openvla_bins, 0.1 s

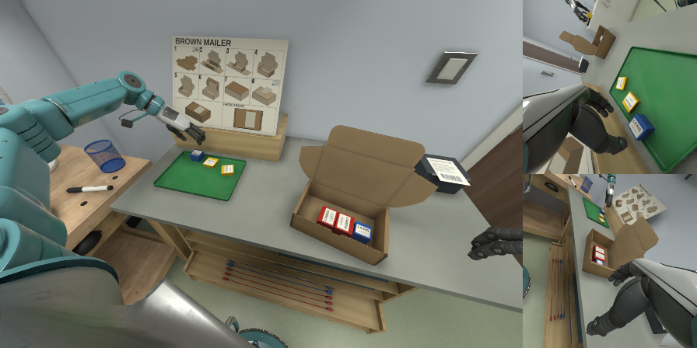R 395 163 265, 0 71 70, -51 -60 61, 85, tips 15 -3 124, 21 97 125, 4 97 125. L -258 -127 643, 11 42 90, -96 -20 21, 53, tips 15 -13 124, 21 -81 125, 4 -81 125. Base. Head 29 44. Camera 1335, 0 -72 -70

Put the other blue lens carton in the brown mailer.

128 128 128 128 128 128 224 128 128 128 128 128 128 128 128 128 127 137 136 128 128 128 141 128 128 128 128 128 128 128 128 128 128 128 128 128 128
